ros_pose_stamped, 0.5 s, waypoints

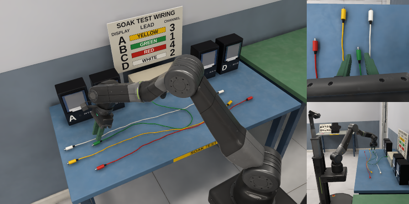R 562 439 57, -3 43 -90, 100 7 0, 30. Base. Camera -248 545 881, 69 -33 -65, -47 -88 -5
pose: {position: {x: 0.5616, y: 0.4388, z: 0.0571}, orientation: {x: -0.666, y: -0.712, z: -0.151, w: 0.161}}
gripper: {position: 0.0296}
base: {forward: 0.0000, left: 0.0000, turn_left: 0.000}

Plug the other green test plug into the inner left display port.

pose: {position: {x: 0.5629, y: 0.4443, z: 0.0154}, orientation: {x: -0.669, y: -0.710, z: -0.151, w: 0.159}}
base: {forward: -0.0001, left: 0.0000, turn_left: 0.000}
